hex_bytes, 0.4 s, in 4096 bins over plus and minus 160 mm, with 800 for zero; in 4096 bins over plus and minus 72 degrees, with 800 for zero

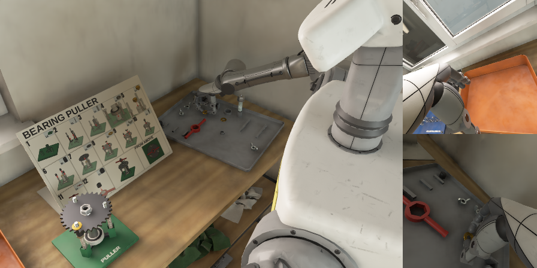R 19 839 1175, 0 100 1, -90 0 45, 6, tips 17 35 122, 19 68 124, 7 47 73, -11 45 65. L -446 512 246, 0 100 -1, 95 0 -32, 104, tips 9 10 133, 25 -112 135, 6 -113 135, -11 -113 131. Base. Camera 854, 0 63 78, 100 0 0

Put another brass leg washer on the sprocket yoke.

AEF74D62B8007FE7C1FFF8008008008008008008008008008008008008008037FE800800800000800800800800800800800800800800800800800800800
